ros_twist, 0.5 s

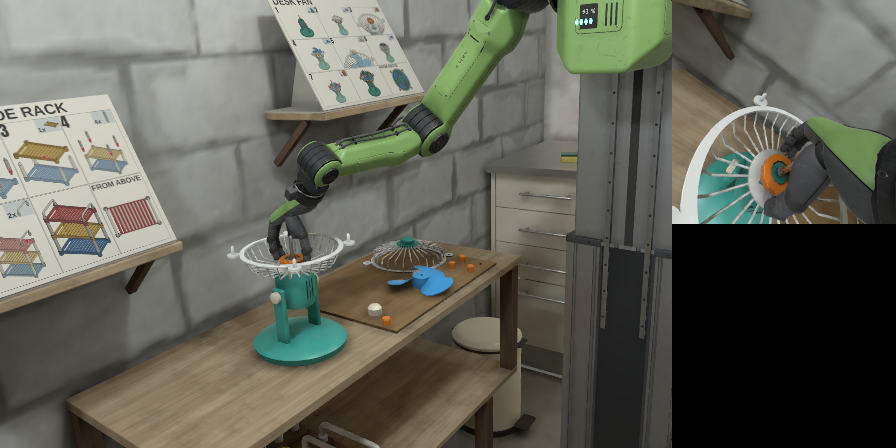R 422 -497 206, -5 4 -100, 5 -100 -5, 69, tips 15 5 124, 24 89 126, 7 89 126, -10 40 66. Base. Camera 1187 446 613, -66 -70 -27, -71 70 -7

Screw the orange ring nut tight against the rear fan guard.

twist: {linear: {x: 0.001, y: 0.003, z: 0.000}, angular: {x: -0.23, y: 0.43, z: 1.41}}
gripper: {position: 0.069}
thumb: {thumb_x: 0.000, thumb_y: 0.000, thumb_z: 0.000}
index: {index_x: 0.000, index_y: 0.000, index_z: 0.000}
middle: {middle_x: 0.000, middle_y: 0.000, middle_z: 0.000}
ring: {ring_x: 0.000, ring_y: 0.000, ring_z: 0.000}
cmd_vel: {linear: {x: 0.000, y: 0.000}, angular: {z: 0.000}}
